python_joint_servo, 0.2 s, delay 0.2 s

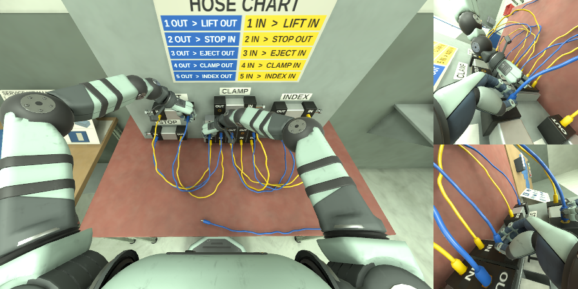R joints 92 4 51 55 12 -24 -113, 622 38 931, 35 1 -94, -4 100 0, 6, tips 15 30 104, 21 51 106, 3 47 105, -8 37 46. L joints 113 26 46 71 17 -40 -113, 615 128 1055, 25 0 -97, -1 100 0, 8, tips 13 -28 104, 19 -48 105, 8 -48 104, -8 -37 47. Torso joints 823. Base. Head 0 54. Camera 125 2 1547, 58 0 -81, 0 -100 0
right.servo_j([1.603, 0.068, 0.891, 0.954, 0.216, -0.411, -1.980])
right.gripper.move(0.006)
right.move_thumb(0.015, 0.030, 0.104)
right.move_index(0.021, 0.051, 0.106)
right.move_middle(0.003, 0.047, 0.105)
right.move_ring(-0.008, 0.037, 0.046)
left.servo_j([1.964, 0.459, 0.798, 1.233, 0.298, -0.695, -1.970])
left.gripper.move(0.008)
left.move_thumb(0.013, -0.028, 0.104)
left.move_index(0.019, -0.048, 0.105)
left.move_middle(0.008, -0.048, 0.104)
left.move_ring(-0.008, -0.037, 0.047)
torso.move(0.823)
base.move(0.000, 0.000, 0.000)
head.move(0.002, 0.947)

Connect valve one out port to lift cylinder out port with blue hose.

right.servo_j([1.595, 0.062, 0.875, 0.902, 0.194, -0.478, -2.015])
right.gripper.move(0.000)
right.move_thumb(0.009, 0.055, 0.092)
right.move_index(0.017, 0.034, 0.099)
right.move_middle(0.004, 0.035, 0.099)
right.move_ring(-0.008, 0.037, 0.047)
left.servo_j([1.961, 0.455, 0.798, 1.221, 0.297, -0.698, -1.971])
left.gripper.move(0.000)
left.move_thumb(0.016, -0.054, 0.092)
left.move_index(0.017, -0.033, 0.099)
left.move_middle(0.004, -0.034, 0.096)
